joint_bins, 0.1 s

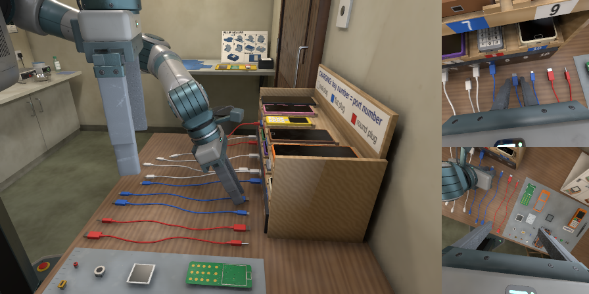R joints -37 124 33 126 -73 67 -127, 465 -355 253, 0 0 -100, 0 -100 0, 128. L joints 71 -7 -94 71 48 -73 70, 661 -201 17, 41 -11 -91, -26 -96 0, 27. Torso joints 755. Camera 524 -717 416, 16 88 -45, 98 -18 0

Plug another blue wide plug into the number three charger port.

128 128 128 128 128 128 128 255 128 128 128 128 128 128 128 54 128
